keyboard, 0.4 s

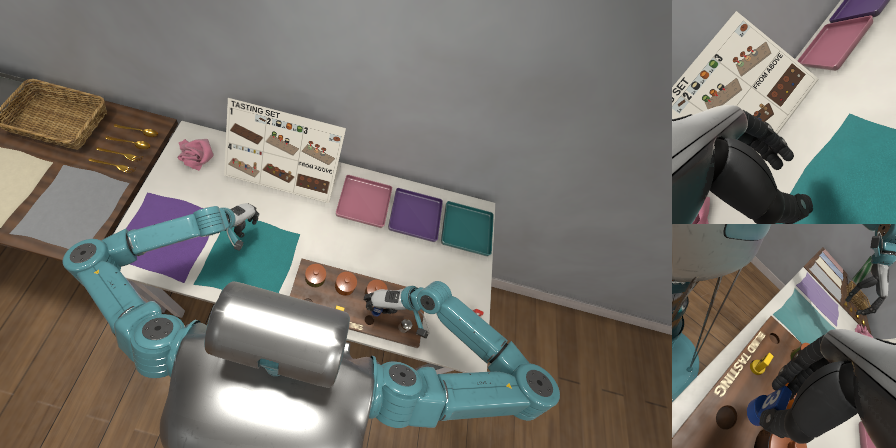R 234 1089 280, 0 100 1, -96 0 29, 23, tips 15 28 124, 21 66 126, 4 66 126. L -179 1069 524, 0 100 0, -50 0 -87, 41, tips 15 -19 124, 21 -74 125, 4 -75 125. Base. Camera 2051, 9 89 46, 100 -10 0

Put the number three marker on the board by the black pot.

R> a4 f45 s8 q1 x15 L> x1
